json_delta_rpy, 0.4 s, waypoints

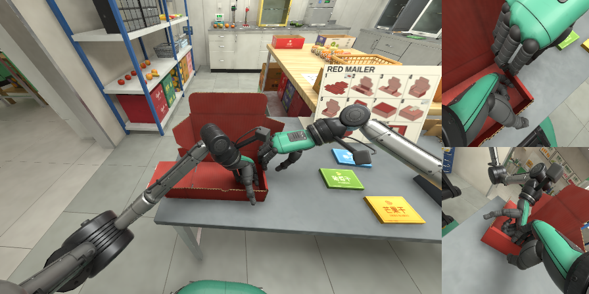R 465 -125 82, 0 22 -98, 0 98 22, 28, tips 15 25 125, 21 67 125, 4 69 125, -12 69 122, -27 71 109. L 407 -76 37, -54 -38 -75, -84 29 46, 55, tips 15 1 125, 14 -95 122, 6 -44 74, -10 -40 66, -21 -39 59. Base. Head 4 32. Camera 177 6 442, 71 6 -70, 7 -100 -1

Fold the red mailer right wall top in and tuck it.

{"right": {"position": {"x": -0.1, "y": 1.7, "z": -15.6}, "rotation": {"roll": -1.4, "pitch": 0.1, "yaw": 0.1}, "grip": 0.39, "thumb": {"thumb_x": 0.1, "thumb_y": 0.0, "thumb_z": 0.0}, "index": {"index_x": 0.1, "index_y": 15.1, "index_z": 2.0}, "middle": {"middle_x": 0.0, "middle_y": 2.7, "middle_z": 0.9}, "ring": {"ring_x": 0.0, "ring_y": -0.1, "ring_z": 0.0}, "little": {"little_x": 0.1, "little_y": -0.1, "little_z": 0.0}}, "left": {"position": {"x": 2.1, "y": -1.9, "z": -10.0}, "rotation": {"roll": -3.5, "pitch": 1.2, "yaw": -0.1}, "grip": 0.65, "thumb": {"thumb_x": -0.6, "thumb_y": -1.2, "thumb_z": 0.0}, "index": {"index_x": 0.3, "index_y": -11.5, "index_z": 0.3}, "middle": {"middle_x": 0.0, "middle_y": 0.0, "middle_z": -0.8}, "ring": {"ring_x": -0.1, "ring_y": -0.1, "ring_z": -0.7}, "little": {"little_x": 0.4, "little_y": -0.5, "little_z": -0.5}}, "base": {"forward": 0.1, "left": 0.2, "turn_left": 0.0}, "head": {"pan": -0.1, "tilt": 0.1}}
